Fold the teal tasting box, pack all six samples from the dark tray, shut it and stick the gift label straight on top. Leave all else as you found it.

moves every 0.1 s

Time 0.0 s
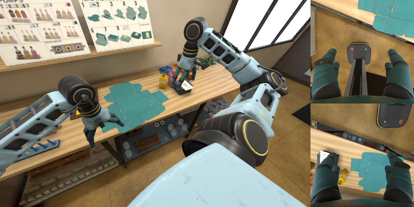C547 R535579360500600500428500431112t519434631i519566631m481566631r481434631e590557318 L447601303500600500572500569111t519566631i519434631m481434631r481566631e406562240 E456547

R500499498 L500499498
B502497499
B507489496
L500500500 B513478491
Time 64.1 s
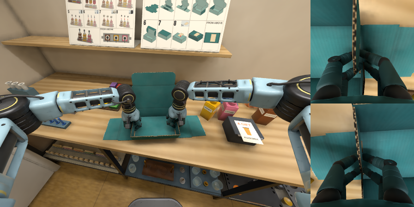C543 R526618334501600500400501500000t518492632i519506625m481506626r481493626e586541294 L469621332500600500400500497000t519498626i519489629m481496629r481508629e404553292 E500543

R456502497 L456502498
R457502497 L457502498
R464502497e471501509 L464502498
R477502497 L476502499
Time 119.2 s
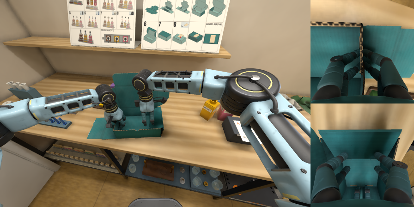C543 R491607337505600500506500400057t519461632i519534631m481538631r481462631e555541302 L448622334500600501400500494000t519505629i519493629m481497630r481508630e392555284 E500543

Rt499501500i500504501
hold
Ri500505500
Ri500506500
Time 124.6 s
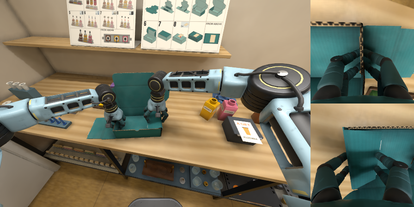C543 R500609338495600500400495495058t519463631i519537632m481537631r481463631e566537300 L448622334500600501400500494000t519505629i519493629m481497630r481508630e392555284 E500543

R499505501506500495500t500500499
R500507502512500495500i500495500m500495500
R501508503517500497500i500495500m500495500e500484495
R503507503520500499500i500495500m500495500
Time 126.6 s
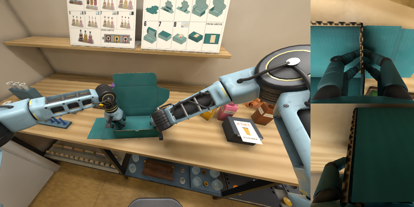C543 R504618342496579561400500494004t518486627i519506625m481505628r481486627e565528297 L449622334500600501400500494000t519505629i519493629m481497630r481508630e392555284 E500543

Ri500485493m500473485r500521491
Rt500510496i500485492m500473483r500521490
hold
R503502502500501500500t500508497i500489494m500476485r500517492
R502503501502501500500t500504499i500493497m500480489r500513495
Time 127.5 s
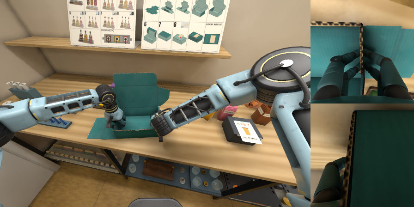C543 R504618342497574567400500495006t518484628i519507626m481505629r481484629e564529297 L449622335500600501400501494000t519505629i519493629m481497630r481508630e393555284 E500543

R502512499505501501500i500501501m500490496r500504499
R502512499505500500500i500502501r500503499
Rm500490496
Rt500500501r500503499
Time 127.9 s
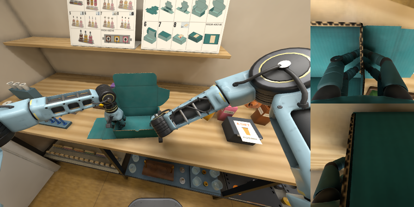C543 R504619341497574567400500495009t518483628i519508627m481505630r481484629e563529298 L448622335500600501400500494000t519505629i519493629m481497630r481508630e393555284 E500543

Rm500491496
Ri500501500r500503499
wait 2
R503504501501501500500m500495497r500502499
R503497501497501500500m500499499r500501500
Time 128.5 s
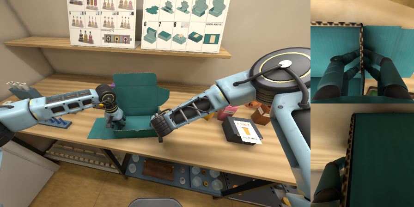C543 R504619341497575566400500495010t518483630i519509627m481505630r481483629e564529298 L449622335500600501400500495000t519505629i519493629m481497630r481508630e393555284 E500543

R502495502497501500500t500498500i500501500m500501500r500498500
R501494502t500496500i500503500m500503500r500496500
Rt500492501i500509502m500507500r500492501
R500497501t500495501i500511503m500518500r500494502
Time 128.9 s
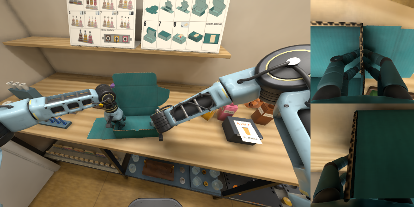C543 R504617341497577564400500496016t518479630i519512628m481510631r481480629e565528297 L448622334500600501400500494000t519505629i519493629m481497630r481508630e392555284 E500543

R500499501t500496501i500511503m500518500
Ri500509502m500512500r500497501
Rr500498501
Rt500499500
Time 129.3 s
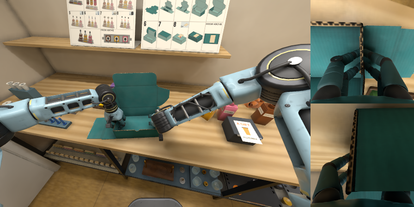C543 R504617341497577564400500496031t518476631i519523630m481526631r481476631e565527297 L448622334500600501400500494000t519505629i519493629m481497630r481508630e392555284 E500543

hold
Ri500502500
R501488496494500499500t500487500i500513500m500512500r500488500e504488493
R502464487485500499500t500483500i500518500m500516500r500483500
R509445478480496498500
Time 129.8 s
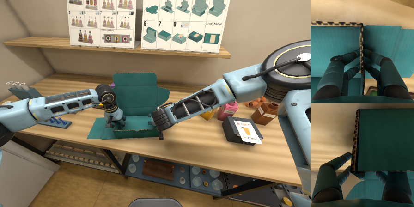C543 R505613339498580560400501496051t518466631i519533631m481533631r481467631e566524295 L448622334500600501400500495000t519505629i519493629m481497630r481508630e392555284 E500543

R522440474482487497500
R541450480491476497500i500504500m500504500
R561465492503464499500
R570477508511457502500e611544445
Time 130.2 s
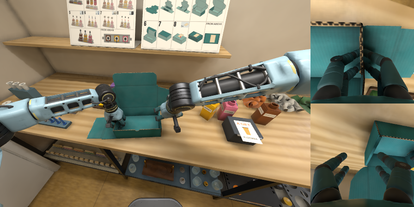C543 R516595332489587548404502474067t518458631i519542631m481542631r481458631e588518283 L448622334500600501400500494000t519505629i519493629m481497630r481508630e392555284 E500543

R572484525516453504500e603565440
R563488542517453506500e574569451
R551490557516454508500e540557473
R532492567515455510500e511547504
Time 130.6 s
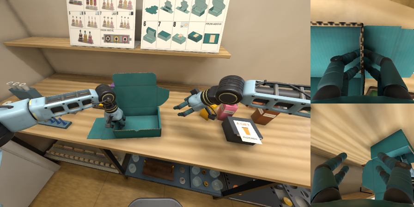C543 R536590343456577547431504428068t518458631i519542631m481542631r481458631e615538267 L448622334500600501400500494000t519505629i519494629m481497630r481508630e392555284 E500543

R505494574514454513500e483539538
R483497572513456515500
R470499560511462515500
R470500542508472513500e455533548
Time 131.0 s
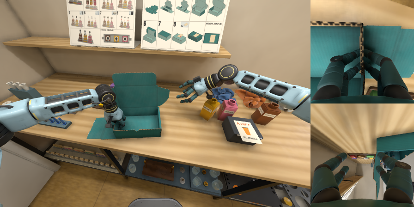C543 R535588365427563526473508404068t518458631i519542631m481542631r481458631e607550282 L448622334500600501400500494000t519505629i519494629m481497630r481508630e392555283 E500543

R479501523e471523528 L499515499
hold
hold
L499514499
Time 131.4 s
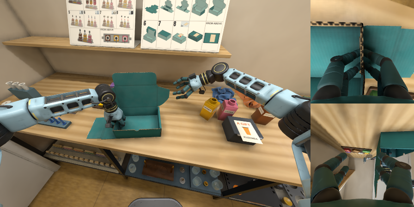C543 R530588370420557518486511402068t518458631i519542631m481542631r481458631e599556289 L448621334500600501400500494000t519505629i519494629m481497630r481508630e392555283 E500543

R498501501500500500500
hold
hold
R481500499500499500500t500504500i500496500m500496500r500503500
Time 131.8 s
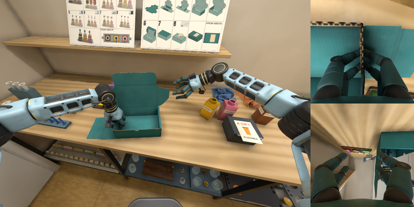C543 R530588370420557518486511402068t518458631i519542631m481542631r481458631e599556289 L448621334500600501400500494000t519505629i519493629m481497630r481508630e392555283 E500543

R466500496t500505500i500495500m500495500r500505500e490512507 Le500505501
R466499485e499511501
R479498474t500509500i500487499m500487499r500513499e513509490
R489499465t500518497i500473495m500474495r500527495e523501482
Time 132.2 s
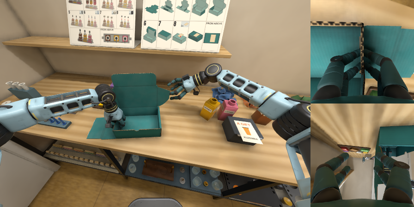C543 R521588368420557517487511401059t518463631i519538631m481537631r481462631e599558289 L448621334500600501400500494000t519505629i519493629m481497630r481508630e392555283 E500543

R489503461t500499500i500501500m500502500r500499500e522501482
R482504466i500508501m500511502r500493501
R475503473m500521503
R469501483m500518502
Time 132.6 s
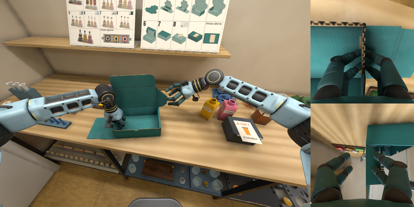C543 R516588355420557518486511402054t518464631i519534631m481532631r481466631e605559284 L448622334500600501400500494000t519505629i519494629m481497630r481508630e392555283 E500543

R465498491m500514500r500497500
R461497500m500513500 L499515499
R460496506e477494519
R470497507
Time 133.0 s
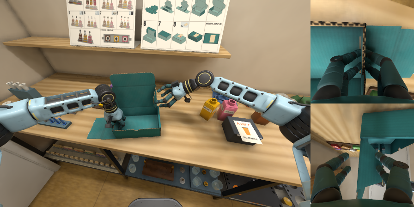C543 R505587353420557517487511401057t518463631i519537631m481544631r481463631e600558288 L448622334500600501400500494000t519505629i519494629m481497630r481509630e392555283 E500543

Rm500502500
Rm500498500
Rm500496500
Rm500495500
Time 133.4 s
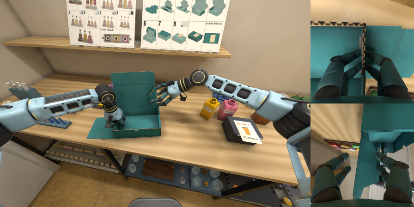C543 R501587354420557517487511401058t518463631i519537631m481545631r481463631e598557290 L448622334500600501400500494000t519505629i519494629m481497630r481509630e392555283 E500543

Rm500494500
Rm500494500
Rm500494500
R498501502m500494500
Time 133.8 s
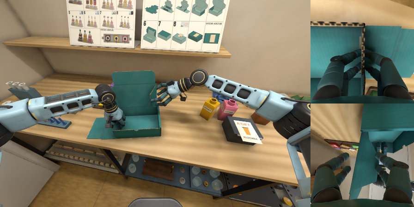C543 R501587354420557517487511402058t518463631i519537631m481540631r481463631e598557290 L448622334500600501400500494000t519505629i519494629m481497630r481508630e392555283 E500543

hold
Rm500495500
R498501501
hold
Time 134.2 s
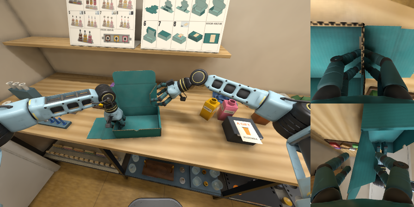C543 R501587355420557517487511402058t518463631i519537631m481537631r481463631e597557290 L448622334500600501400500494000t519505629i519494629m481497630r481508630e392555283 E500543

hold
R496501501t500505500i500495500m500494500r500505500
R493501500m500495500
R491502500t500505500i500495500m500495500r500505500
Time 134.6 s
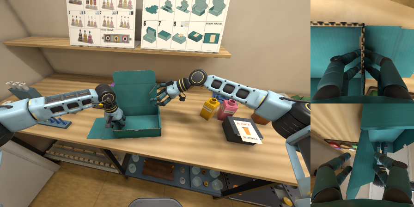C543 R499587354420557517487511402050t518467631i519533631m481534631r481467631e597557291 L448622334500600501400500494000t519505629i519494629m481497630r481508630e392555283 E500543

R491502499t500505501i500495500m500495500r500505500
R492502500t500505500i500495500m500495500r500505500
R493501501t500505500i500495500m500495500r500505500
R493501502t500505500i500495500m500501500r500506500
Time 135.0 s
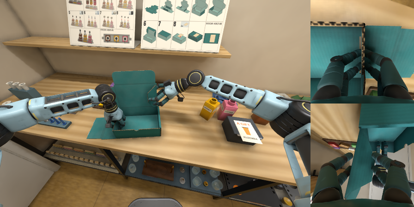C543 R497587354420557517487511402040t518472631i519528631m481530631r481471631e596557291 L448622334500600501400500494000t519505629i519494629m481497630r481508630e392555283 E500543

R494501502t500505500i500495500r500506500
R494502501t500505500i500495500r500506500
R494502501t500505500i500495500r500506500
R494502502t500505500i500495500r500506500
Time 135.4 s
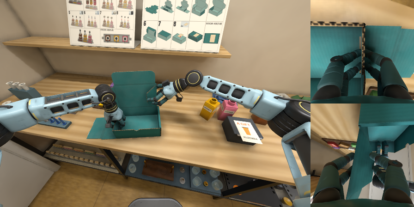C543 R496587354420557517487511402028t518478631i519523631m481532631r481478631e595557292 L448622334500600501400500494000t519505629i519494629m481497630r481508630e392555283 E500543

R494501503t500505500i500495500r500506500
R495501503t500505500i500495500r500500499
R495501503t500505500i500495500
R495502503t501500500i500495500
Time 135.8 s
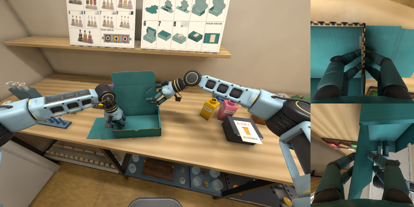C543 R494587355420557517487511401019t518483631i519518631m481533631r481479631e594557293 L448622334500600501400500494000t519505629i519494629m481497630r481509630e392555283 E500543

R495502503t500501500i500499500r500501500
Rt500513495i500481492m500479495r500520493
R497501502t500509497i500488496m500487498r500513497
Rt500506498i500492497m500492499r500508498
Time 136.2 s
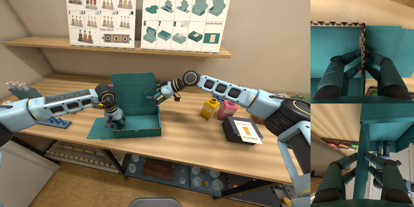C543 R494588355420557517487511402005t519489629i519511629m481520629r481490628e593557293 L448622334500600501400500494000t519505629i519494629m481497630r481508630e392555283 E500543

Rt500502499i500494498m500499500
Rt500505499i500491497m500497500r500503500
Ri500490497m500495499r500504499
R501499501t500503499i500495498m500498499r500502499
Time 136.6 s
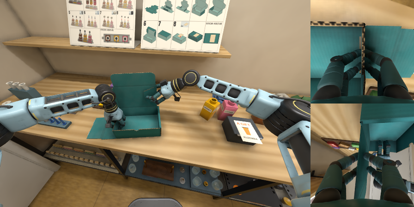C543 R494588355420557517486511402003t519490629i519510629m481518629r481491628e593557293 L448622334500600501400500494000t519505629i519494629m481497630r481508630e392555283 E500543

R503496501t500499500i500501500m500502500r500499500
R506494501t500497500i500504500m500506501r500496500
R508492501t500495500i500505500m500507501r500495500
R513493501t500486500i500513500m500513501r500487501
